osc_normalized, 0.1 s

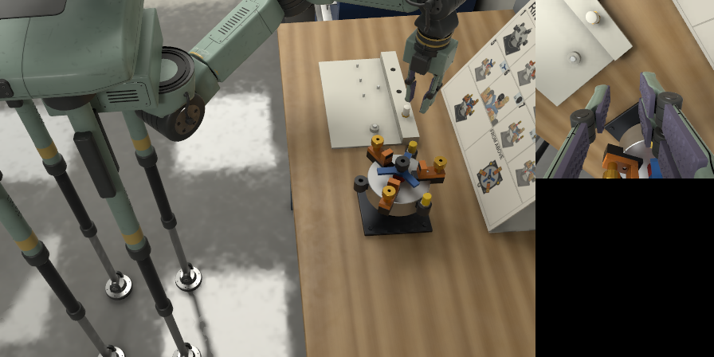R 743 -15 166, 0 0 -100, 76 -65 0, 28. Base. Camera 409 -854 1009, 1 61 -79, 100 -6 -4

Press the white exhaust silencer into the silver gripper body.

[0.013, 0.115, -0.086, 0.005, 0.001, -0.084, 0.53, 0.000, 0.000, 0.000]
